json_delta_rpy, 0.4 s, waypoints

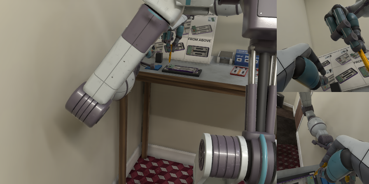R 588 259 938, -7 6 -100, -65 76 9, 0, tips 22 46 153, 25 69 155, 9 56 79. L 672 355 903, 88 -31 -36, -41 -10 -91, 0, tips 22 -45 154, 25 -71 155, 9 -55 93. Base. Camera -818 214 1254, 92 13 -37, 15 -99 3

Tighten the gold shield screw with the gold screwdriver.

{"right": {"position": {"x": -0.7, "y": 0.1, "z": -1.3}, "rotation": {"roll": 0.2, "pitch": 0.4, "yaw": -11.5}, "thumb": {"thumb_x": 3.5, "thumb_y": 18.0, "thumb_z": -6.0}, "index": {"index_x": 2.7, "index_y": -17.1, "index_z": -6.3}, "middle": {"middle_x": 0.0, "middle_y": 0.0, "middle_z": -0.1}}, "left": {"position": {"x": 0.3, "y": 0.2, "z": -0.4}, "thumb": {"thumb_x": -0.2, "thumb_y": -0.1, "thumb_z": 0.0}, "index": {"index_x": -0.2, "index_y": 0.0, "index_z": 0.6}, "middle": {"middle_x": 0.0, "middle_y": -0.6, "middle_z": 0.1}}, "base": {"forward": 0.0, "left": 0.1, "turn_left": 0.0}}
